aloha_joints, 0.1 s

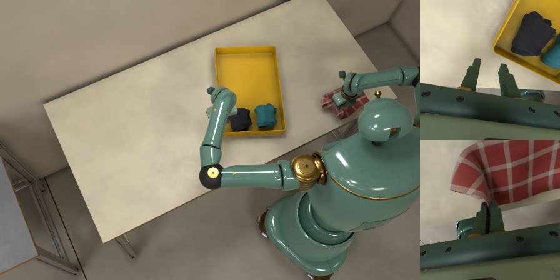R joints 79 34 -81 124 114 -120 119, 382 -112 880, 0 -2 -100, 16 -99 2, 4. L joints 94 81 -81 112 128 -114 69, 421 421 963, 0 0 -100, 0 -100 0, 33. Torso joints 280. Base. Camera -271 744 2679, 34 -14 -93, -30 -95 3
[1.640, 1.411, -1.419, 1.952, 2.234, -1.988, 1.196, 0.30, 1.371, 0.598, -1.422, 2.156, 1.996, -2.102, 2.072, 0.03, 0.280, 0.000, 0.000, 0.000]

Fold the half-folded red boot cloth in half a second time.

[1.640, 1.410, -1.419, 1.953, 2.234, -1.990, 1.199, 0.30, 1.276, 0.805, -1.221, 2.211, 2.036, -2.007, 1.833, 0.06, 0.280, 0.000, 0.000, 0.000]
